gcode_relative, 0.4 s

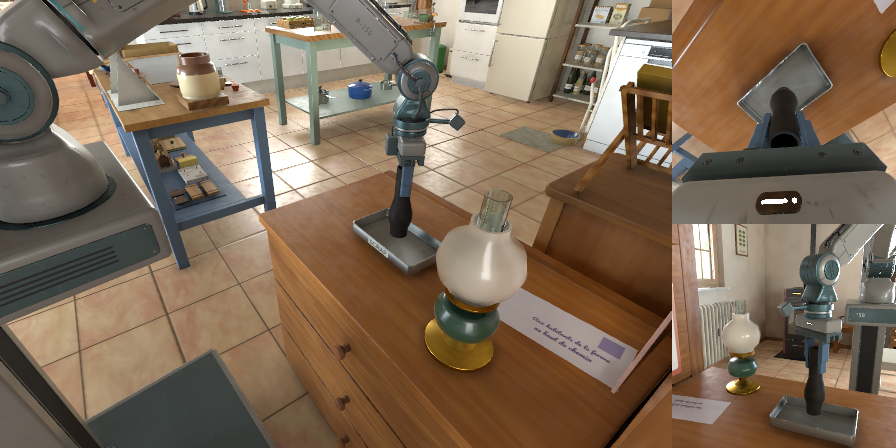R 637 -185 157, 0 0 -100, -64 -76 0, 34. Camera 95 -625 533, 51 64 -57, 77 -63 -1

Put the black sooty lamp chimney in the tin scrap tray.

G91 G1 X0.1 Y-0.3 Z-20.6 A0.0 B0.0 C0.0 S27.8
